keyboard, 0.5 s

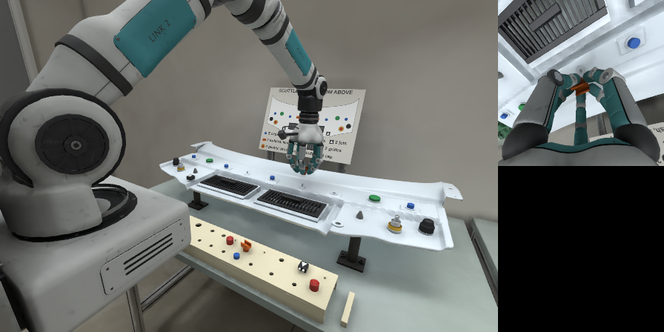R 182 262 737, -2 100 -3, 42 4 91, 18, tips 0 -15 146, 18 -6 147, 12 16 146, -10 13 147, -19 -6 147. Base. Camera 485, 0 33 95, 100 -1 0

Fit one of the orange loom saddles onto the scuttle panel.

> f9 l1 x15
